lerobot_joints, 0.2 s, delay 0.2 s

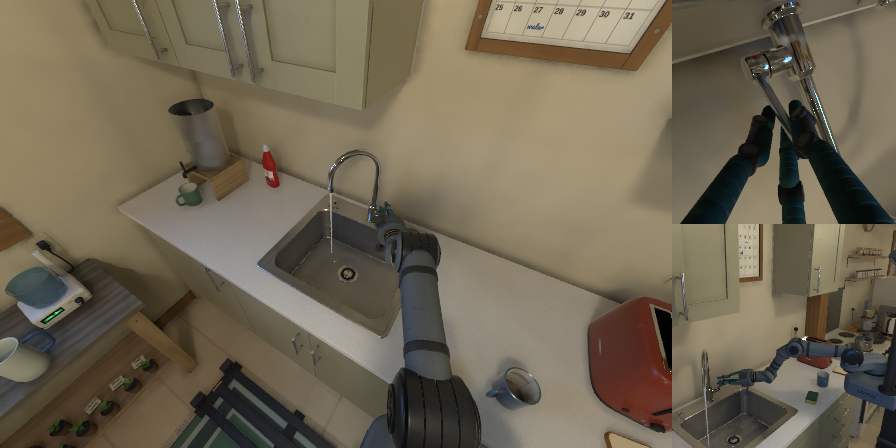R joints -59 35 82 69 7 -57 0, 787 453 117, 84 49 -22, -54 78 -33, 19. Torso joints 900. Base. Camera 10 211 826, 60 37 -71, 52 -85 0
{"j1.pos": -58.8, "j2.pos": 35.1, "j3.pos": 82.3, "j4.pos": 69.1, "j5.pos": 6.9, "j6.pos": -56.8, "j7.pos": -0.5, "grip.pos": 15, "t1.pos": 899.8, "forward.pos": 0.0, "left.pos": 0.0, "turn_left.pos": 0.0}

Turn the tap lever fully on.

{"j1.pos": -61.4, "j2.pos": 37.3, "j3.pos": 84.4, "j4.pos": 69.7, "j5.pos": 10.1, "j6.pos": -61.8, "j7.pos": -9.0, "grip.pos": 10, "t1.pos": 899.7, "forward.pos": 0.0, "left.pos": 0.1, "turn_left.pos": 0.0}
